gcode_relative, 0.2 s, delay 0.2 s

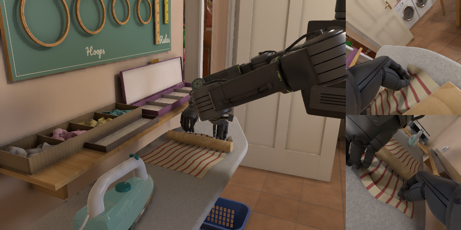R 582 -193 903, 0 4 -100, 0 100 4, 0, tips 12 53 96, 17 38 102, 4 36 100, -11 46 102, -24 47 92. L 440 -188 892, 0 0 -100, 0 100 0, 1, tips 13 -33 104, 18 -45 105, 3 -46 105, -10 -41 103, -23 -42 92. Base. Camera 37 911 1366, 48 -82 -30, -87 -50 0

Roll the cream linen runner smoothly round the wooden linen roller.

T1 G91 G1 X0.9 Y-0.5 Z-4.6 A0.0 B0.0 C0.0 S26.2
T1 M100 (thumb) 0.1 -4.0 -0.3
T1 M100 (index) 0.0 1.5 -0.6
T1 M100 (middle) 0.1 1.1 -0.5
T1 M100 (ring) 0.0 3.5 0.0
T1 M100 (little) 0.0 6.3 0.0
T2 G91 G1 X0.0 Y0.0 Z0.0 A0.0 B0.0 C0.0 S1.0
